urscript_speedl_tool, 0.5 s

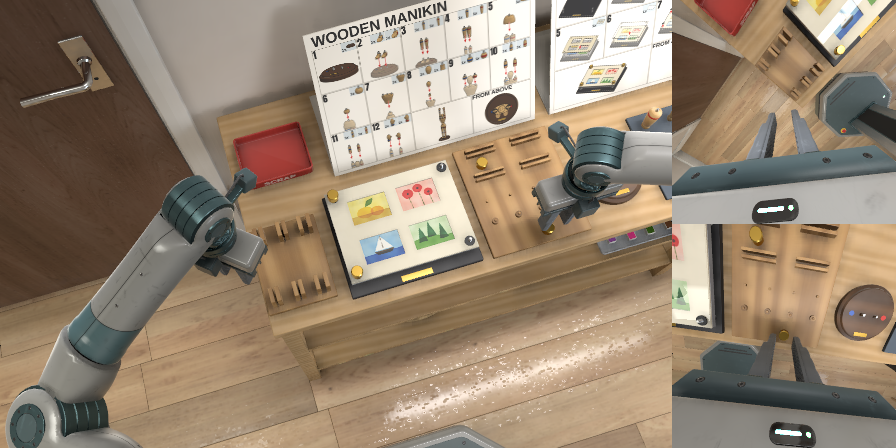R 339 1169 439, 0 100 0, 96 0 29, 30. L -211 1040 312, 0 100 0, 91 0 -40, 29. Base. Camera 1233, -5 94 35, 100 5 0

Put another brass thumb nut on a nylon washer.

speedl(in_tool([-0.001, 0.001, 0.033, -0.01, -0.01, 0.01]), a=5) # right
rq_move(195) # right
speedl(in_tool([0.000, 0.000, 0.000, 0.00, 0.00, 0.00]), a=5) # left
rq_move(198) # left
set_base([0.000, 0.000, 0.000])
